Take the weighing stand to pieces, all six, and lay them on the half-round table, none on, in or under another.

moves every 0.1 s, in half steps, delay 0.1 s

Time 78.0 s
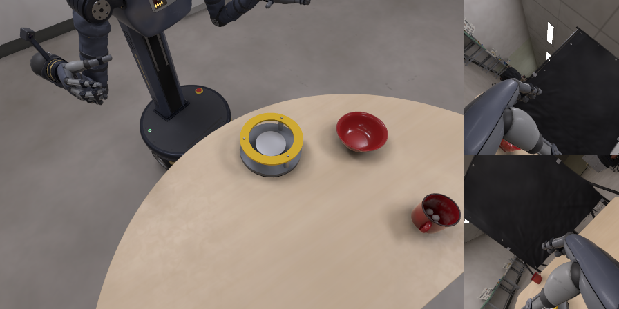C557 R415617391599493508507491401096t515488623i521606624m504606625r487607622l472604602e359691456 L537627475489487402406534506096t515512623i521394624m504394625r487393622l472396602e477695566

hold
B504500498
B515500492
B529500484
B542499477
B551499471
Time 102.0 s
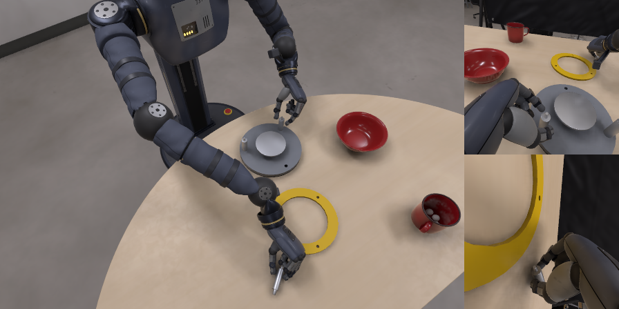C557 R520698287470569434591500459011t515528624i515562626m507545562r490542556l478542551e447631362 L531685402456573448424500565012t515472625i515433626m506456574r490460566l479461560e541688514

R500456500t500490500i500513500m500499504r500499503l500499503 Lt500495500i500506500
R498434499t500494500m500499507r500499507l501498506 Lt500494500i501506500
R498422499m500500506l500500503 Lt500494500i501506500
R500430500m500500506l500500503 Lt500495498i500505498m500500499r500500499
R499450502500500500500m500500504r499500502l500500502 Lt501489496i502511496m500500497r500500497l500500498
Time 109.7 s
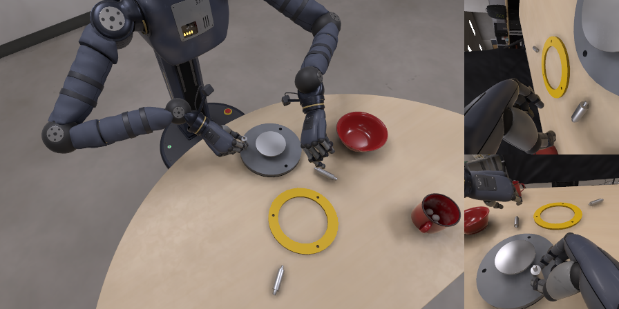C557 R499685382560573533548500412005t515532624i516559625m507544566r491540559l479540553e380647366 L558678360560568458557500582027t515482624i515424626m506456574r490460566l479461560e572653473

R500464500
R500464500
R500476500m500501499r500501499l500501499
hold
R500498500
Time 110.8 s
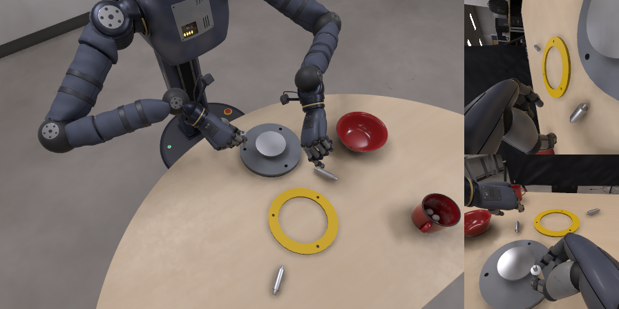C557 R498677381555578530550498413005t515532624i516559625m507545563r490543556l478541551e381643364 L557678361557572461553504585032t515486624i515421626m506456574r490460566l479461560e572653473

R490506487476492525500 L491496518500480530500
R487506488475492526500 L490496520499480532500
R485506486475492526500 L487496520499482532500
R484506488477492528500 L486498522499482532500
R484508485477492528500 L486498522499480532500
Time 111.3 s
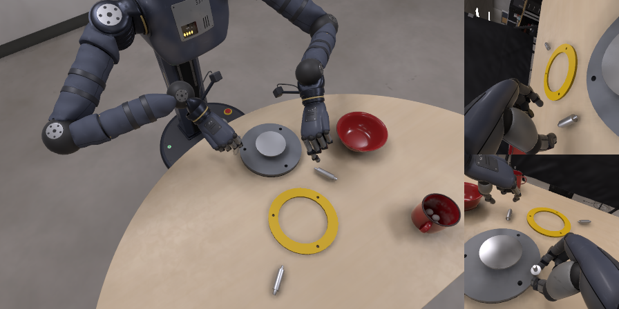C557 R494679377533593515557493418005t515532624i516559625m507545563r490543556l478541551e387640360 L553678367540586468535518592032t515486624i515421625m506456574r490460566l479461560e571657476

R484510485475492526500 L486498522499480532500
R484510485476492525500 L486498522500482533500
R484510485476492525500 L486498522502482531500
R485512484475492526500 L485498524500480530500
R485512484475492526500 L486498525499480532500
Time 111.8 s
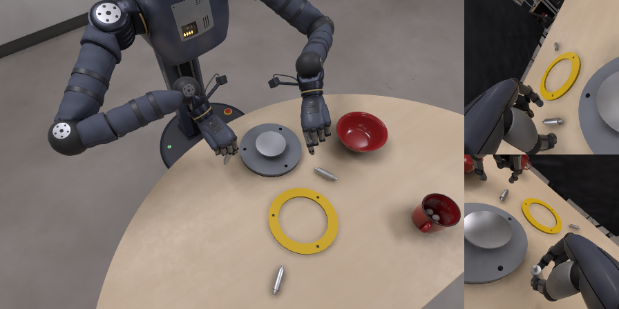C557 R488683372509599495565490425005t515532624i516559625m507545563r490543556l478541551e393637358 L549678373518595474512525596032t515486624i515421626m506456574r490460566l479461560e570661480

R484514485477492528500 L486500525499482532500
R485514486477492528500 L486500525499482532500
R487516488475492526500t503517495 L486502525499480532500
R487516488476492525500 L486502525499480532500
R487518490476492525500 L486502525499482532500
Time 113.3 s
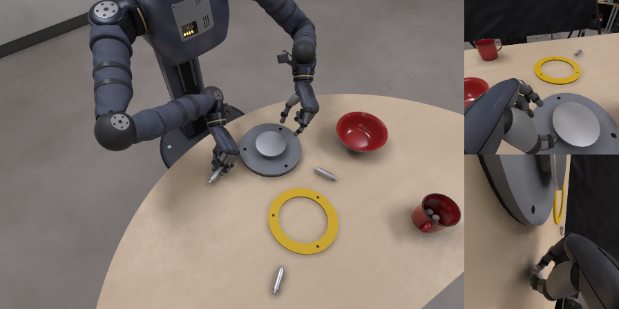C557 R479697363458568440582500443005t516532625i516559625m507545563r490543556l478541551e426630355 L536681392452579462444505583032t515486624i515421626m506456574r490460566l479461560e559677503

Re504498501 L494504511499492514500
L496504505501496508500
hold
hold
hold
Rt501513496i502488496
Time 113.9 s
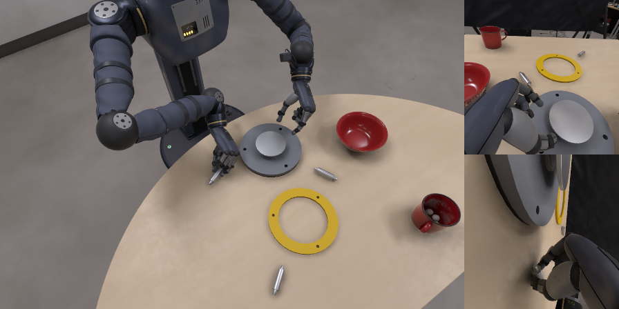C557 R479698363458568440582500443005t516532625i516559625m507545563r490543556l478541551e427630355 L534681393447574459439500579032t515486624i515421626m506456574r490460566l479461560e556679506

R500500500t500504499i500496499e507490500
Rt500499500i500501500e511480498
Rt500498500i500502500
Rt501497500i500503500
Rt501496500i500504500
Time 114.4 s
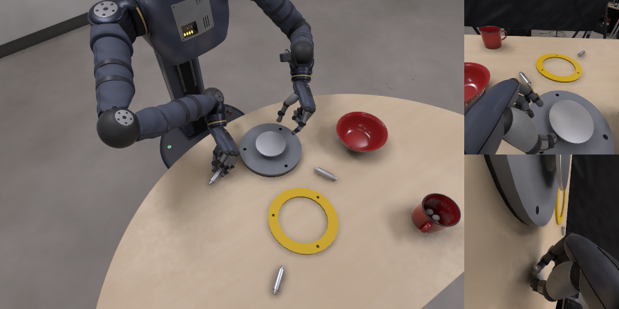C557 R479698363458568440582500443008t515530625i515561626m507545563r490543556l478541551e429627355 L534681393447574459439500579032t515486624i515421625m506456574r490460566l479461560e557679506

Rt500489500i499511500m500498503r500498504l500500503
Rt499489500i499512500m500499503r500499503l500499503
Rm499499508r500498506l501498506
R500488500501500498500t500499500i500503500m499499507r500499504l500499503e504480498
R500468500502500497500t500496500i500505500m500500506r500500504l500500503e508458499
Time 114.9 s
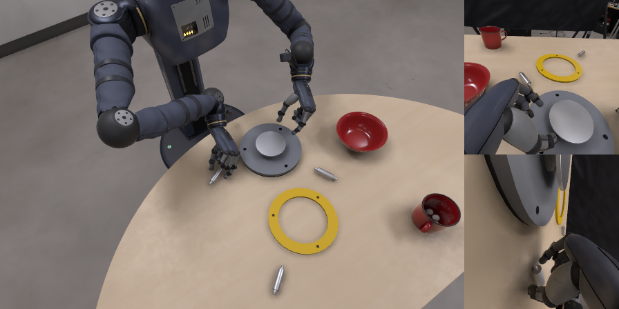C557 R479698363458568440582500443026t515518625i515574626m507544567r490542560l478540555e429627355 L534681393447574459439500579032t515486624i515421625m506456574r490460566l479461560e557679506

R506460502507502490500r500500502l500500502e496452495
R512470504518504483500m500500502r500500502
R515480504524506478500r500500502 L500500500
R513482502525508476500m500500501r500500502l501500501
R515482504525508474500r500499501
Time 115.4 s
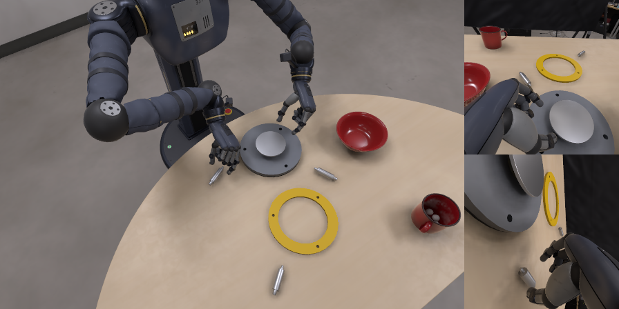C557 R482691364465579449581498441031t515515625i515579626m506543574r490541565l478540558e425618353 L534681393447574459439500579032t515486624i515421626m506456574r490460566l479461560e557679506

R519480504525506474500r500499501
R519482504525506474500l500499501
R519482504526508472500
R519482504528508473500
R519480504526506475500
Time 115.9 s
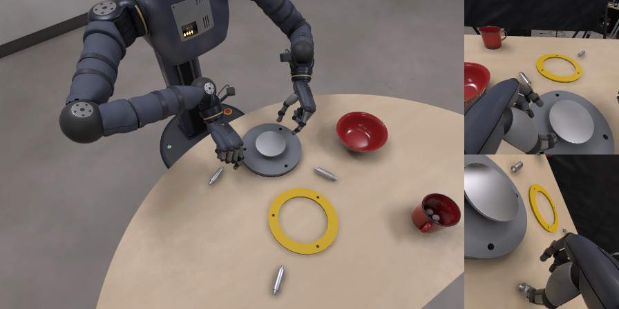C557 R487687366484595472575493434032t515514625i515579626m506543574r490540566l479539560e412618352 L534681393447574459439500579032t515486624i515421626m506456574r490460566l479461560e557679506

R521482506525506474500
R521484506525508474500
R521488506526508475500
R519490504526506475500e462522507
R519490504526506472500
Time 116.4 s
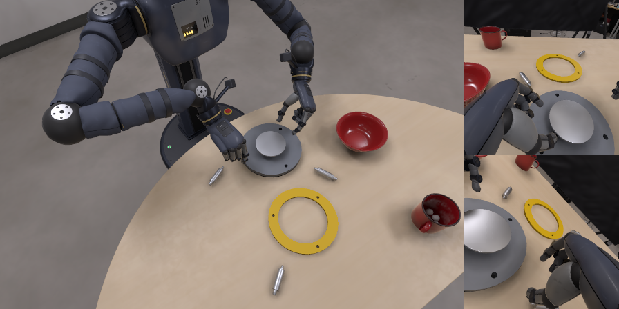C557 R494682369506600496569493428032t515514625i515579626m506543574r490540566l479539560e402619353 L534681393447574459439500579032t515486624i515421626m506456574r490460566l479461560e557679506

R519492504526508472500
R519494504525508474500
R519496504525506474500
R518498506525506474500
R516500505526508475500
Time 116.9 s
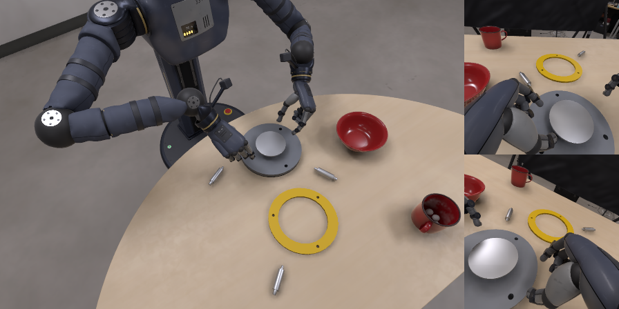C557 R500680371531594518562494422032t515514625i515579626m506543574r490540566l479539560e394625355 L534681393447574459439500579032t515486624i515421625m506456574r490460566l479461560e557679506

R516504505526508475500
R515508504525506474500
R512508504520506477500
R508508503515504484500
R504504501510502490500
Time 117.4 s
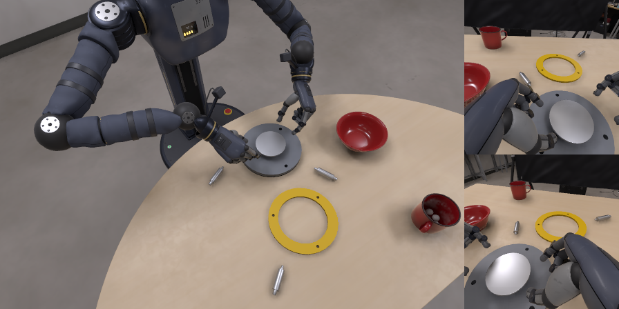C557 R505681373552578534556499417032t515514625i515579626m506543574r490540566l479539560e388632358 L534681393447574459439500579032t515486624i515421625m506456574r490460566l479461560e557679506

R502502501
hold
hold
hold
R503514502 L497514498
R508528506 L494528495
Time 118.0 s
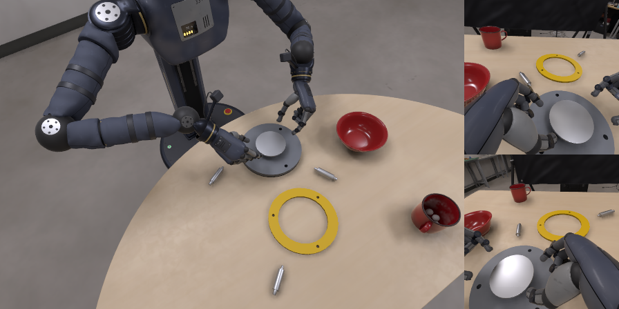C557 R506681373556574537555500417032t515514625i515579626m506543574r490540566l479539560e387634359 L534681393447574459439500579032t515486624i515421626m506456574r490460566l479461560e556679506

R510538507 L489538494
R511538508 L489538492
R511534508 L490534493
R511526506 L489526494
R511516508 L489516492
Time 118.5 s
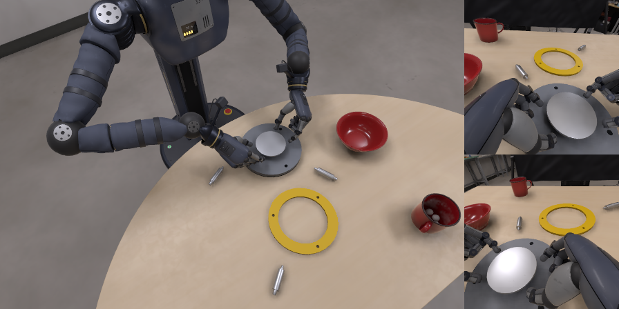C557 R508690375556574537556500417032t515514625i515579626m506543574r490540566l479539560e391640360 L532690391447574459439500579032t515486624i515421625m506456574r490460566l479461560e553682507

R514506508e520506497 L486506489
R514502511e519500494 L486500489
R514498511e517504498 L487498490
R508494506e508502499 L492494494
R503488502 L497488498
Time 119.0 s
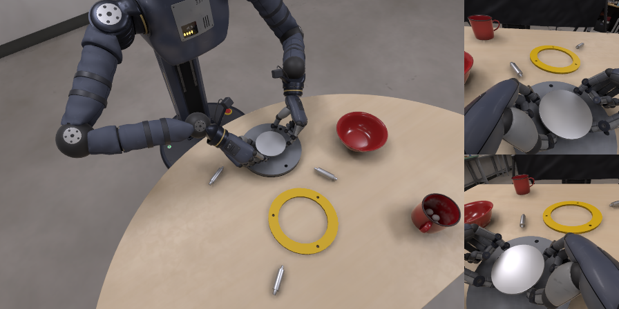C557 R512692377556574537555500417032t515514625i514579626m506543574r490540566l479539560e395642359 L529692389447574459439500579032t515486624i515420625m506456574r490460566l479461560e550684504

R502482501i501500500 L498482499
R500478500 L500478500i500501500
R500476500 L500476500
R500474500t501501499i500499499 L499476502
R500476500 L499476502
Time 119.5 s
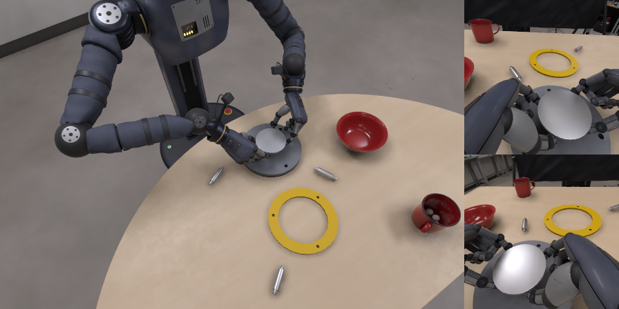C557 R512688377556574537555500417033t514514625i515580626m506543574r490540566l479539560e395640358 L528688389447574459439500579033t515486624i515420625m506456574r490460566l479461560e551683502

R500482500 L500480500
R500490500t501500500
Ri500500501
Rt501500501
hold
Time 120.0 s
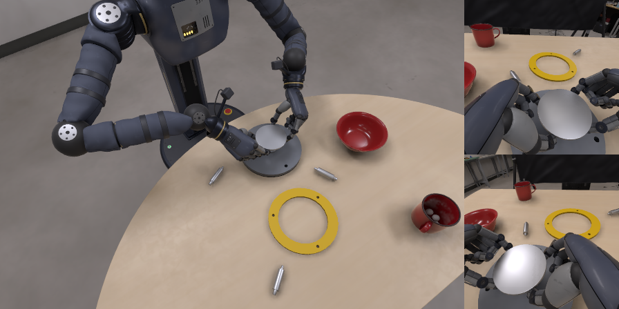C557 R512684377556574537555500417032t515514624i515579625m506543574r490540566l479539560e395638358 L528684389447574459439500579033t515486624i515420625m506456574r490460566l479461560e552683501

R497498498 L497498498
R489498482 L489498482
R478500463 L478500463
R465502443t501501500 L465500443i500501500
R456502429 L456502429
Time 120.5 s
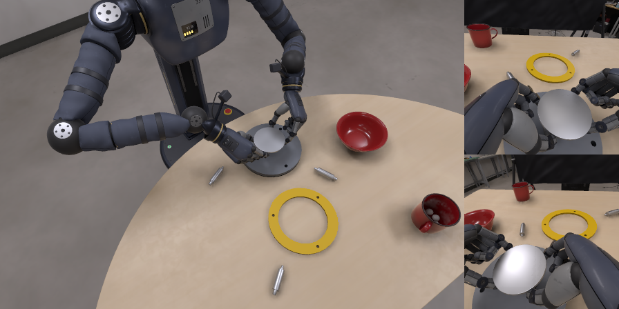C557 R510684374556574537555500417033t515514625i515579626m506543574r490540566l479539560e392636358 L526684385447574459439500579033t515486624i515421625m506456574r490460566l479461560e550684496

R452502424 L451502423
R452504424i500500499e460460507 L451502423
R453504422e466458505 L452504424t501499500e468496426
R453506422e474458505 L452506424e490480430
R452510424t501501499e483456502 L452510424497500500500e508468433
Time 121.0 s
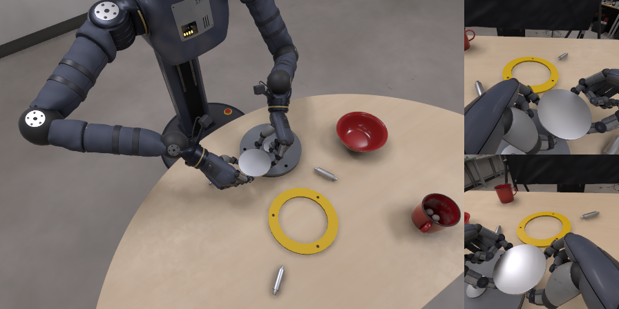C557 R498685354556574537556500417032t515514625i515579625m506543574r490540566l479539560e380627360 L513685365447574460439500580033t515486624i515421625m506456574r490460566l479461560e541685475

R454512428 L457512427496500502500e496472439
R467510445i500499501 L467512445498498503500t500499500e481488456
R478508463t501501500 L477510465i501501499e478496473
R483510472e515472494 L484508475499500502500e486500489
R485508474e494508501 L485508476
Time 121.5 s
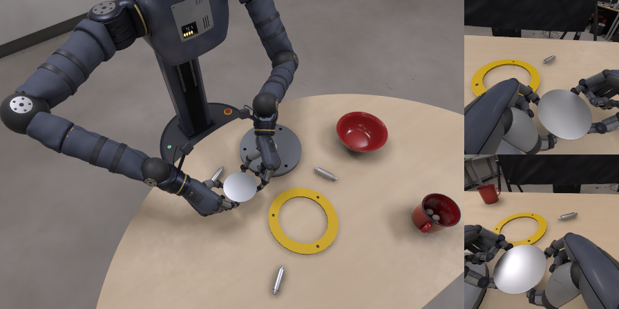C557 R487688337556574537556500417032t515515624i515580626m506543574r490540566l479539560e380615359 L503688348446573458439500579032t515486624i515421625m506456574r490460566l479461560e539679461

R483510472 L482510474499500502500t500501500
R480518473 L482518471i500500501
R480532470t500500501 L482532471
R484538475 L490538480497500500500
R486534485 L501534496
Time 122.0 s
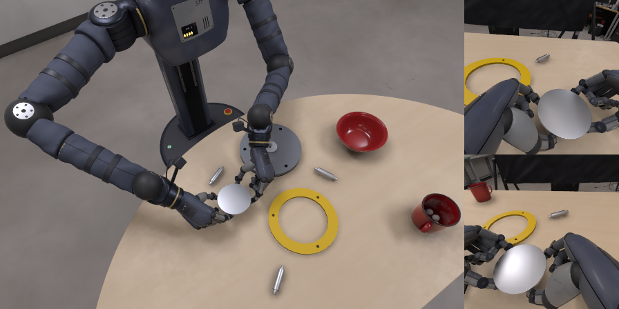C557 R483693330556574537556500417031t515515624i515579626m506543574r490540566l479539560e376623361 L498693341445572458439500580033t515486624i515420625m506456574r490460566l479461560e533679456

R490520493 L508520506
R494508498i500501500
hold
hold
L500502500
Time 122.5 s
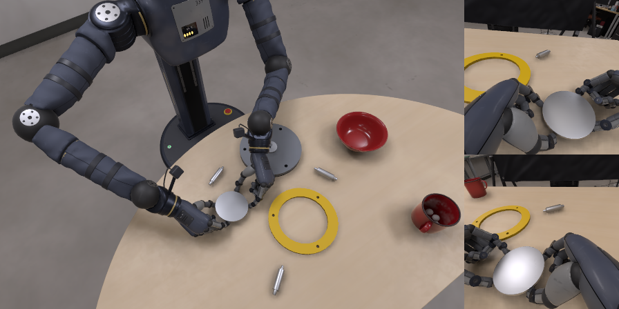C557 R480698327556574537556500417032t515515625i515579626m506543574r490540566l479539560e376629362 L499697341445571457439501580032t515486624i515421626m506456574r490460566l479461560e533680457

hold
hold
R503498502
hold
Lt500499500
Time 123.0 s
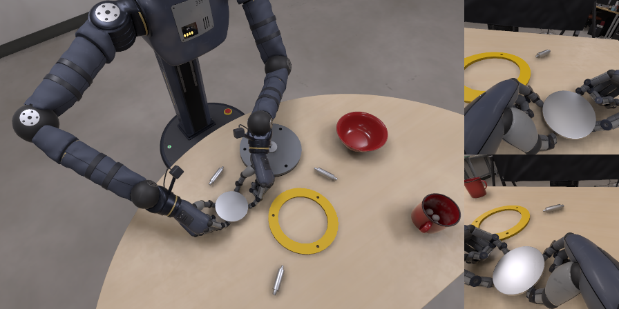C557 R480698328556574537555500417032t515515625i515580626m506543574r490540566l479539560e376628362 L499698341445571457439501580032t515486624i515421626m506456574r490460566l479461560e532680457

hold
hold
R497500498t500492500i500508500 L505498504t500508500i500491500
R492498494t500487500i500512500e492512507 L508498506t500513500i500487500
R489496492e487512510 L511496508t500511500
R486492492e490506507 L511490508
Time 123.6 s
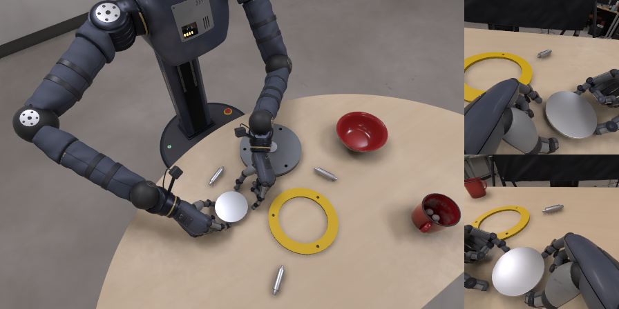C557 R480697327556574537556500417046t515505625i515589626m506543574r490540566l479539560e375629363 L500697341445572457439500579047t515495625i515411626m506456574r490460566l479461560e533680458

R486478492e484494508 L513476510
R483460492 L513460512
R468442493 L517444530
R449432494 L521434548
R434430495 L526430562
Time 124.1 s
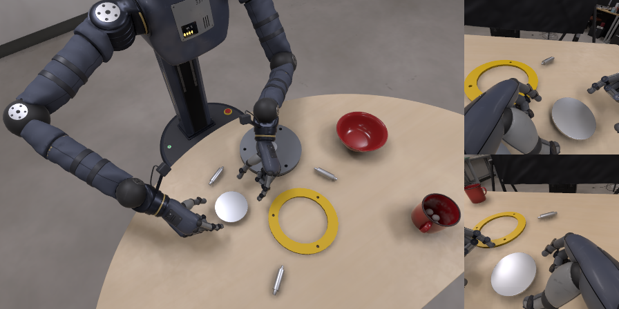C557 R473688325556574537555500417051t515502625i515592626m506543574r490540566l479539560e370627366 L504688347445571457439501579051t515498625i515408626m506456574r490460566l479461560e537679460

R428432496 L527432568e546492532
R428436496 L527436568502500501500e546490532
R435440496 L526440562
R450452497 L519454547
R466468499 L513468532
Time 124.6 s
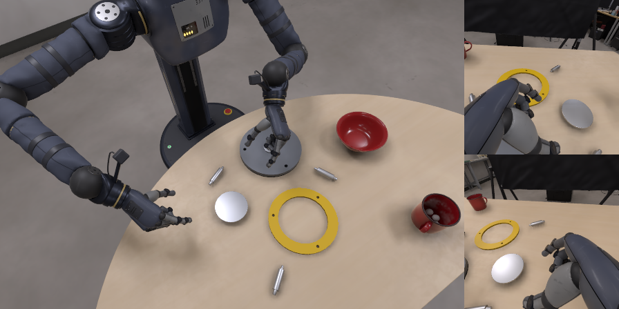C557 R455670324556574537555500417051t515502625i515592626m506543574r490540566l479539560e356620376 L511670364445571457439500579051t515498625i515408626m506456574r490460566l479461560e548678469

R483484500 L506484515
hold
L500500500
hold
hold
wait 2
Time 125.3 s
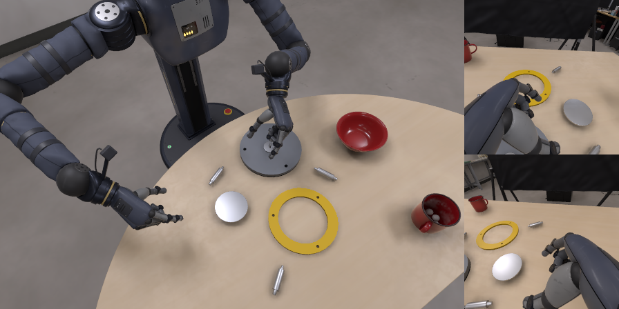C557 R452667324556574537556500417051t515502625i515592626m506543574r490540566l479539560e353618378 L512668367444571457439500579051t515498625i515408626m506456574r490460566l479461560e551677470

R498502499
hold
R500500500
hold
hold
hold
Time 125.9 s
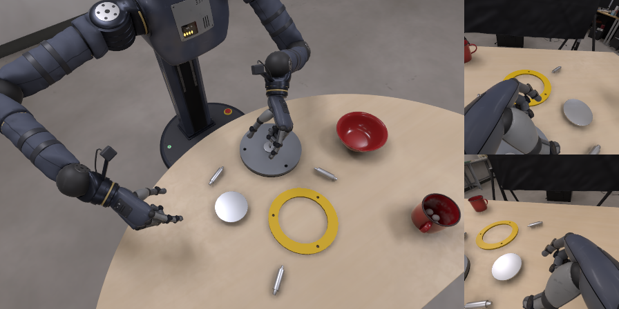C557 R452668323556574537556500417051t515502625i515592626m506543574r490540566l479539560e353618378 L512668367444571457439500579051t515498625i515408626m506456574r490460566l479461560e551677470

hold
hold
hold
hold
hold
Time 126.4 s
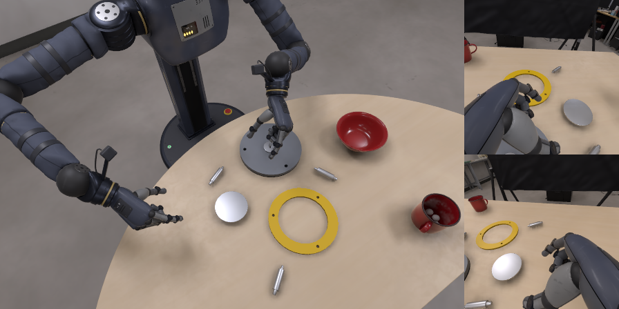C557 R452667323556574537556500417051t515502625i515592626m506543574r490540566l479539560e353618378 L512668367444571457439500579051t515498625i515408626m506456574r490460566l479461560e551677470

done
